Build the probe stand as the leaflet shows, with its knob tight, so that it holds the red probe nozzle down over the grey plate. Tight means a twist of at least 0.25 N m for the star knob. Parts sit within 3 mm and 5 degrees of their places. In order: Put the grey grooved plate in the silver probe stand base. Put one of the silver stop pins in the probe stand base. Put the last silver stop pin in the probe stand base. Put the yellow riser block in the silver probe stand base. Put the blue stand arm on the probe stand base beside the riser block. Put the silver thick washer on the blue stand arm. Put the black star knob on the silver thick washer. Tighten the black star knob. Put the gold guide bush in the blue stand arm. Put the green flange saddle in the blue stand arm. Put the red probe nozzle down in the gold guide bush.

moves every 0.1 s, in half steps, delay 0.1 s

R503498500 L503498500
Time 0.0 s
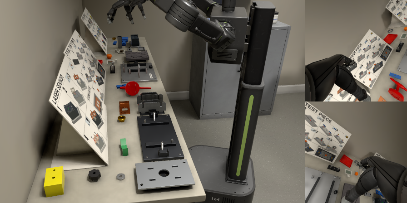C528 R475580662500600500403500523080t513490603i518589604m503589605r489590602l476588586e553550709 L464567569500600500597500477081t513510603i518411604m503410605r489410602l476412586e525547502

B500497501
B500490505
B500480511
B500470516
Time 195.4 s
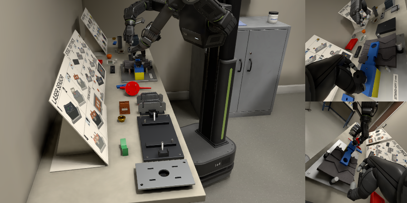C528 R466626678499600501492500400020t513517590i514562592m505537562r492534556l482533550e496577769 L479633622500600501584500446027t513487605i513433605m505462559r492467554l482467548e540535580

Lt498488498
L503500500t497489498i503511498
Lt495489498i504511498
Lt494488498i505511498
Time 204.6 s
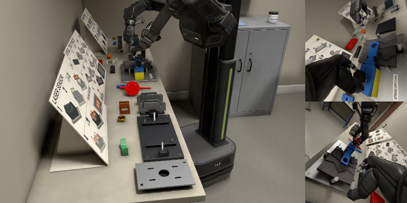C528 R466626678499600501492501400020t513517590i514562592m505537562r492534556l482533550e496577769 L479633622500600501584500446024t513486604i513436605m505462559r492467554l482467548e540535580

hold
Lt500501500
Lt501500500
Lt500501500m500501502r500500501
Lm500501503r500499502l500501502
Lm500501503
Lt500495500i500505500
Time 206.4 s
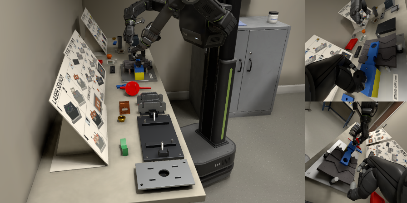C528 R466626678499600501492501400020t513517590i514562592m505537562r492534556l482533550e496577769 L479633622500600501584500446022t513484605i513437605m505463558r492466553l482467547e540535580

hold
Lm500500498r500500498l500500498
Lm500500498r500500498
hold
Lm500499498r500499498l500499499
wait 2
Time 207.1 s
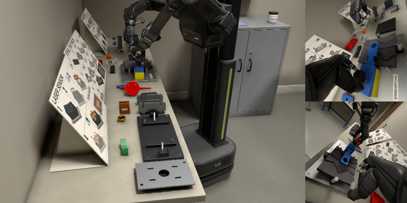C528 R466626678499600501492501400020t513517590i514562592m505537562r492534556l482533550e496577769 L479633622500600501584500446022t513485605i513437605m505463553r492465548l482466544e540535580

hold
Lt500496499i500504499m500500501r500500501l500500501
Lt500504500i500496500m500500502r500501502
Lt500505500i500495500m500500503r500501503l500501502
Lt501504500i499496500
Lt502502500m500500502r500500502l500501502
Li498499500
Lt502499500i499501500m500501502r500500501
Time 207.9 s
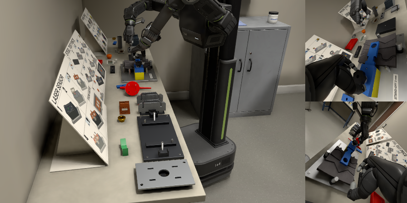C528 R466626678499600501492501400020t513517590i514562592m505537562r492534556l482533550e496577769 L479633622500600501584500446029t514489605i512433605m505462556r492466551l482467546e540535580

Lt501495500i500505500r500500501l501500501
Lt500489499i501511499m500500501r500500501
Lt500486498i502514498
Lt497488498m500500501r500500501l500500501
Lt496489498i503511498
Lt495489498i504511498
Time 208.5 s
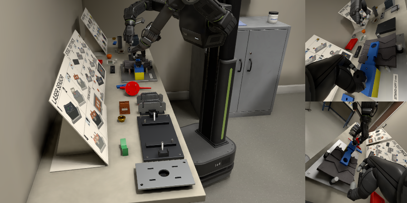C528 R466626678499600501492501400020t513517590i514562592m505537562r492534556l482533550e496577769 L479633622500600501584500446022t515485604i512437605m505463558r492466553l483467547e540535580

Lt494488498i505512498
Lt493487499i506513498
Lt493485499i506513498
Lt494484499i505514498
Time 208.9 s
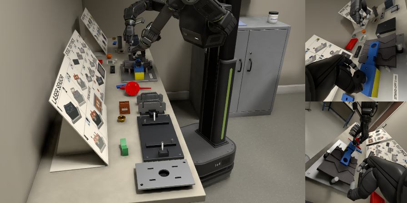C528 R466626678499600501492500400020t513517590i514562592m505537562r492534556l482533550e496577769 L479633622500600501584500446021t508484605i518438606m505463558r492466553l482467548e540535580

Lt496483499i503514498
Lt499484499i501513498
Lt495497500i504502500
Lt495500499i504498500
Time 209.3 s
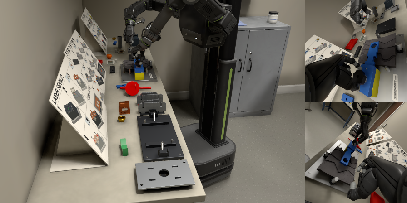C528 R466626678499600501492500400020t513517590i514562592m505537562r492534556l482533550e496577769 L480633622500600501584500446014t498480605i528444606m505463558r492466553l482467548e540535580

Lt496501499i503496500
Lt501504500i498494500
Lt510508501i491492500
Lt517509501i483492500
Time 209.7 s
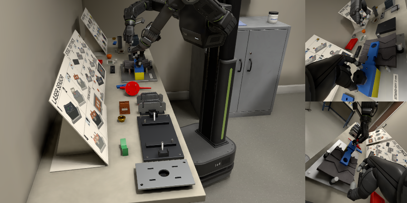C528 R466626678499600501492501400020t513517590i514562592m505537562r492534556l482533550e496577769 L479633622500600501584500446016t494481604i531441606m505463558r492466553l482467548e540535580

Lt519506500i483494500
Lt512500499i488501499
Lt506492499i496508499
Lt501487498i500514498r500500501
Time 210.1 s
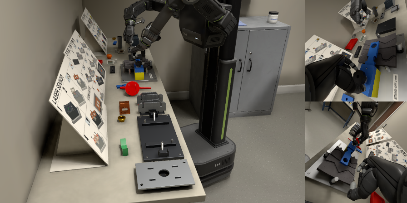C528 R466626678499600501492500400020t513517590i514562592m505537562r492534556l482533550e496577769 L479633622500600501584500446027t513488605i513433606m505463558r492466553l482467548e540535580

Lt498488498i502513498
Lt497489498
Lt496489498i503511498
Lt495489498i505511498
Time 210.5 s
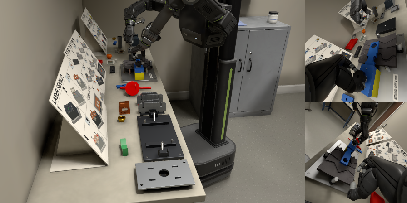C528 R466626678499600501492500400020t513517590i514562592m505537562r492534556l482533550e496577769 L479633622500600501584500446021t513484605i512438605m505463558r492466554l482467548e540535580

Lt494488498i507512498
Lt494486499i507513498
Lt494485499i506514498
L503500500t495484499i503514497
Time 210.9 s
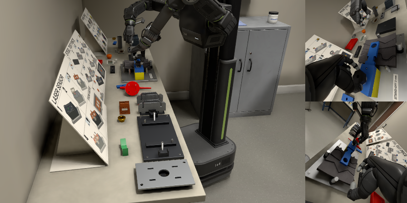C528 R466626678499600501492501400020t513517590i514562592m505537562r492534556l482533550e496577769 L479633622500600501584500446020t506483605i520439606m505463558r492466554l482467548e540535580

Lt498484499i501514497
Lt495496500i504503500
Lt496499499i504499500
Lt496501499i504497500
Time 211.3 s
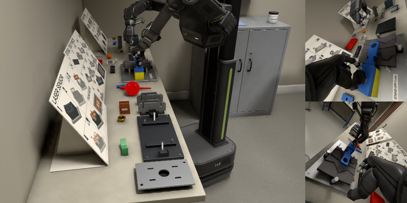C528 R466626678499600501492500400020t513517590i514562592m505537562r492534556l482533550e496577769 L479633622500600501584500446013t496479605i529444605m505463558r492466554l482467548e540535580

Lt499503500i501495500
Lt507507501i494492500
Lt515509501i485492500
Lt519507500i481494500
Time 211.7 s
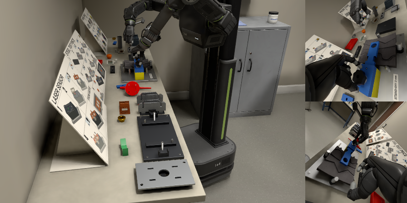C528 R466626678499600501492501400020t513517590i514562592m505537562r492534556l482533550e496577769 L479633622500600501584500446020t497483605i528437606m505463558r492466554l482467548e540535580

Lt515503499i486499500
Lt508496499i493505500
Lt503489499i499512499
Lt501486498i501513498
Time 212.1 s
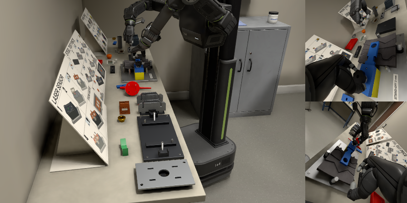C528 R466626678499600501492501400020t513517590i514562592m505537562r492534556l482533550e496577769 L479633622500600501584500446024t514486605i512436606m505463558r492466554l482467548e540535580

Lt497489498i502512498
Lt496489498i503512498
Lt495489499i505512498
Lt494488498i506512497
Lt494486498i507513497
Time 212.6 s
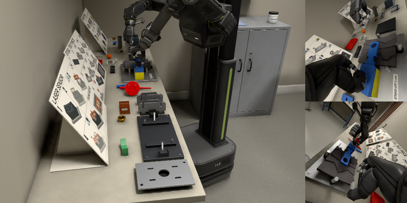C528 R466626678499600501492500400020t513517590i514562592m505537562r492534556l482533550e496577769 L479633622500600501584500446022t512485605i514437606m505463558r492466554l482467548e540535580

Lt494485498i506514497
Lt495484499i504514498
Lt497484500i502514498
Lt500485500i500513498
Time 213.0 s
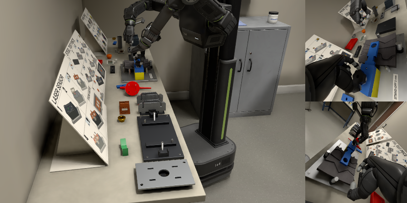C528 R466626678499600501492501400020t513517590i514562592m505537562r492534556l482533550e496577769 L479633622500600501584500446017t501482604i525441605m505463558r492466554l482467548e540535580

Lt496498500i504501500
Lt496501499i504497500
Lt497502499i503496500
Lt503506500i497493500
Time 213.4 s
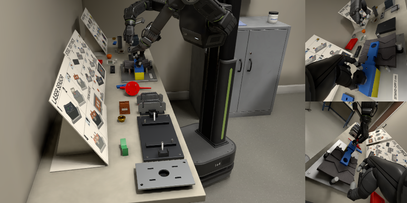C528 R466626678499600501492500400020t513517590i514562592m505537562r492534556l482533550e496577769 L480633622500600501584500446013t496479605i530444606m505463558r492466554l482467548e540535580

Lt512509501i489492500
Lt518509501i482492500
L504500498t517504500i483497500
Lt511498499i490503499
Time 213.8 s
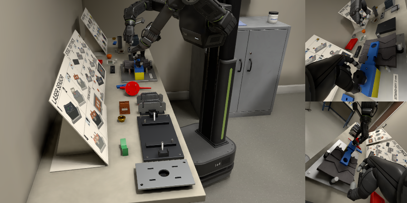C528 R466626678499600501492501400020t513517590i514562592m505537562r492534556l482533550e496577769 L479633622500600501584500446025t504487605i522434606m505463558r492466554l482467548e540535580

Lt505491499i497510499
Lt502487498i501513498
Lt498488498i502512498
Lt497489498
Lt496489498i504512498
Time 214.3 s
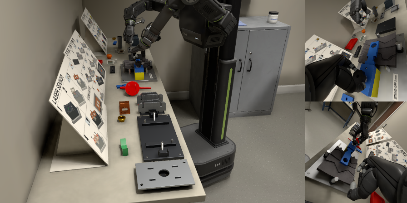C528 R466626678499600501492501400020t513517590i514562592m505537562r492534556l482533550e496577769 L479633622500600501584500446022t514484605i512437605m505463558r492466554l482467548e540535579

Lt495488498i505512498
Lt493487499i506513498
Lt493486499i506514498
Lt494485499i505514498
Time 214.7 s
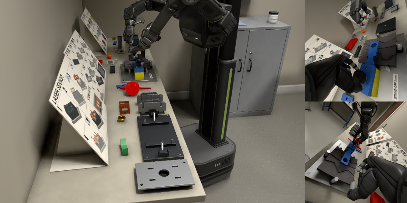C528 R466626678499600501492501400020t513517590i514562592m505537562r492534556l482533550e496577769 L479633622500600501584500446021t507484605i519438606m505463558r492466554l482467548e540535579

Lt496484499i503515498
Lt499484499i501514497
Lt495496500i504503500
Lt495500499i504499500
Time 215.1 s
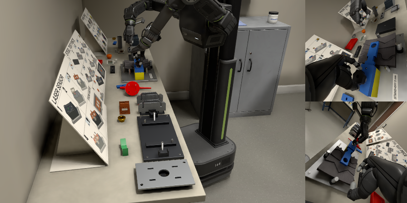C528 R466626678499600501492500400020t513517590i514562592m505537562r492534556l482533550e496577769 L480633622500600501584500446013t498479605i529444606m505463558r492466554l482467548e540535580

Lt496502499i503497500
Lt500504500i500495500
Lt508507501i492492500
Lt516508501i484492500
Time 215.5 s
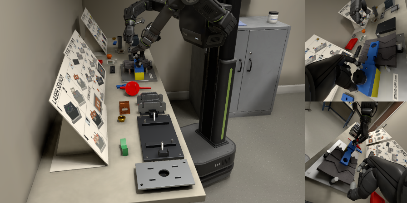C528 R466626678499600501492501400020t513517590i514562592m505537562r492534556l482533550e496577769 L479633622500600501584500446017t494482604i531440606m505463558r492466554l482467548e540535580

Lt519507500i482494499
Lt513501499i487500499
Lt507494499i495507499
Lt502488498i499512499
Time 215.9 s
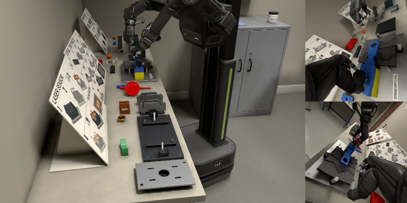C528 R466626678499600501492500400020t513517590i514562592m505537562r492534556l482533550e496577769 L479633622500600501584500446026t513487605i512434605m505463558r492466554l482467548e540535579

Lt501487499i501513499
Lt498489498i502512498
Lt496489498i503511498
Lt495489498i505512498
Lt494488499i506512498
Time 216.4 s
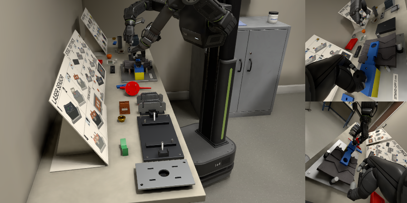C528 R466626678499600501492500400020t513517590i514562592m505537562r492534556l482533550e496577769 L479633622500600501584500446021t514484605i512437605m505463558r492466554l482467548e540535579

Lt493487499i506513498
Lt494485499i506514498
Lt495484499i504514498
Lt497484499i502514497
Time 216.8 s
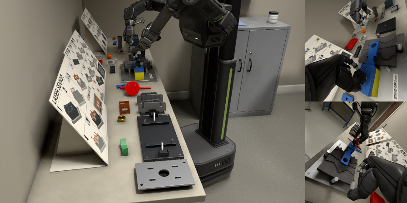C528 R466626678499600501492500400020t513517590i514562592m505537562r492534556l482533550e496577769 L480633622500600501584500446018t504482605i522439606m505463558r492466554l482467548e540535579

Li499513497
Lt496499499i505501499
Lt496502499i504498500
Lt498504500i503496500
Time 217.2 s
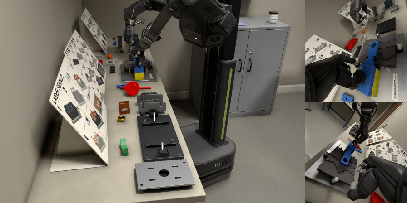C528 R466626678499600501492501400020t513517590i514562592m505537562r492534556l482533550e496577769 L480633622500600501584500446012t497478605i528444606m505463558r492466554l482467548e540535580

Lt504507500i495493500
Lt513509501i487491500
Lt519507500i482493500
L503500500t516504500i485497500
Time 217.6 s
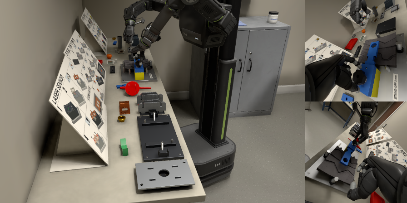C528 R466626678499600501492501400020t513517590i514562592m505537562r492534556l482533550e496577769 L479633622500600501584500446022t499484605i526437605m505463558r492466554l482467548e540535579

Lt510497499i492504500
Lt504490499i498511499
Lt501486498i501514498
Lt497489498
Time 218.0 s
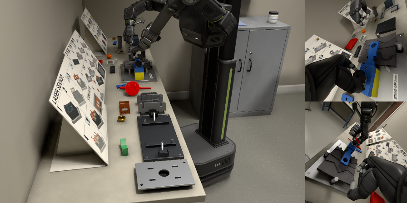C528 R466626678499600501492500400020t513517590i514562592m505537562r492534556l482533550e496577769 L479634622500600501584500446023t515485605i512436606m505463558r492466554l482467548e540535579

Lt496489498i502512498
Lt495489498i504512498
Lt494488499i506512498
Lt494487499i507513498
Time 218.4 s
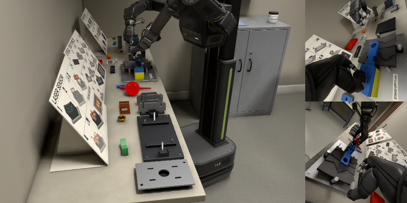C528 R466626678499600501492500400020t513517590i514562592m505537562r492534556l482533550e496577769 L479634622500600501584500446021t513484605i512437605m505463558r492466554l482467548e540536579

Lt494486499i506514498
Lt495484498i505514497
Lt496484499i502515497
Lt499484499i500514497
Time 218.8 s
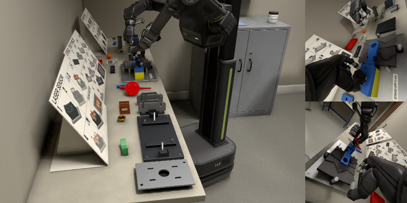C528 R466626678499600501492501400020t513517590i514562592m505537562r492534556l482533550e496577769 L479634622500600501584500446017t502482605i524440606m505463558r492466554l482467548e540535579

Lt496497500i504502500
Lt496501499i504498500
Lt496502499i503497500
Lt501505500i498494500
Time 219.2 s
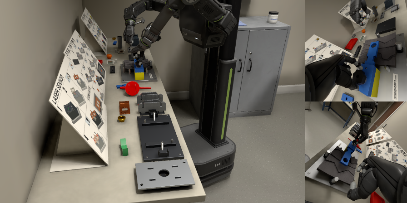C528 R466626678499600501492500400020t513517590i514562592m505537562r492534556l482533550e496577769 L480634622500600501584500446013t495479605i531443606m505463558r492466554l482467548e540535579

Lt509508500i490492500
Lt517509501i483492500
Lt519506500i483495500
Lt513500500i489501500
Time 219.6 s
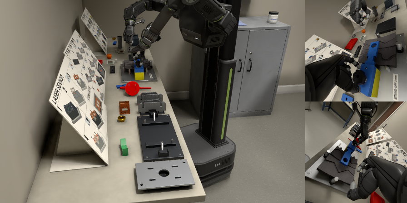C528 R466626678499600501492501400020t513517590i514562592m505537562r492534556l482533550e496577769 L479634622500600501584500446024t502486605i523435606m505463558r492466554l482467548e540535579

Lt506492499i496508499
Lt501487498i500513498
Lt498488498i502513498
Lt497489498
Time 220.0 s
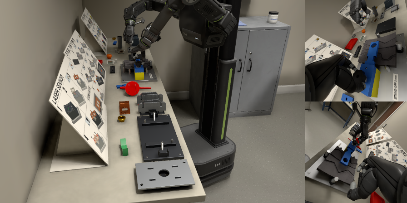C528 R466626678499600501492501400020t513517590i514562592m505537562r492534556l482533550e496577769 L479634622500600501584500446022t514485605i512437605m505463558r492466554l482467548e540535579

Lt496489498i503511498
Lt495488498i504512498
Lt494487499i506512498
Lt493486499i506513498
Lt494484499i506514498
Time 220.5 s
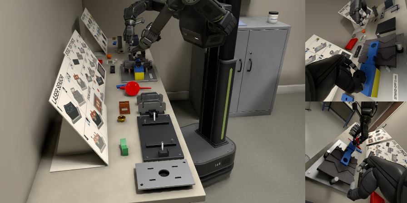C528 R466626678499600501492500400020t513517590i514562592m505537562r492534556l482533550e496577769 L479634622500600501584500446021t509484605i516438606m505463558r492466554l482467548e540536579

Lt495483499i504515498
hold
Lt495496499i504503499
Lt495499499i504500499
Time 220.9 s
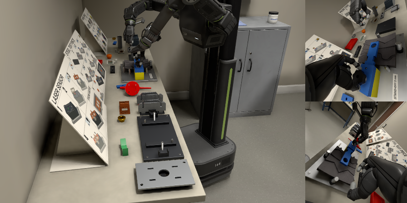C528 R466626678499600501492500400020t513517590i514562592m505537562r492534556l482533550e496577769 L480633622500600501584500446014t499480605i527443606m505463558r492466554l482467548e540535579

Lt495501499i504497500
Lt498503500i501496500
Lt506506500i494493500
Lt515508501i486492500
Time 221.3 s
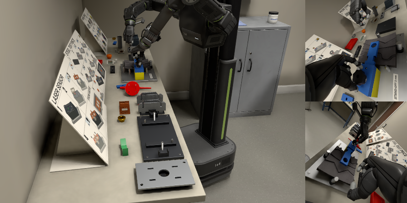C528 R466626678499600501492501400020t513517590i514562592m505537562r492534556l482533550e496577769 L479634622500600501584500446016t493481604i531441606m505463558r492466554l482467548e540535579

Lt520507500i482493500
Lt515503500i486498500
Lt508496499i493505499
Lt503489499i499512499
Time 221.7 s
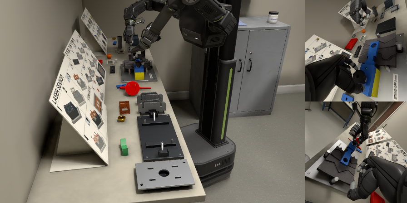C528 R466626678499600501492500400020t513517590i514562592m505537562r492534556l482533550e496577769 L479634622500600501584500446028t512488605i514433606m505463558r492466554l482467548e540535579

Lt501486498i501514498
Lt498489498
Lt497489498i503511498
Lt495489498i504511498
Lt494488498i506512498
